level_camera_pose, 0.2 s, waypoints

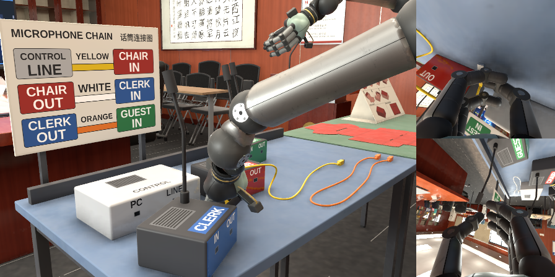R 204 -22 1265, -79 60 -10, 31 25 -92, 4, tips 0 -12 145, 23 10 147, 0 10 147, -23 10 147. L 31 335 796, -2 74 68, -77 42 -48, 8, tips 0 4 133, 23 19 112, 0 -22 150, -23 20 112. Base. Camera 1135, 0 22 97, 100 0 0
R551495566421560490531525408004t500500500i500500500m500500500r500500500 L508584449498574568423542452008t500500500i500500500m500500500r500500500 B500500500

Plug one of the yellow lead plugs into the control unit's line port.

R551494566421560490531525408004 L511581447496579561421535450000t500497498m500507498r500500501
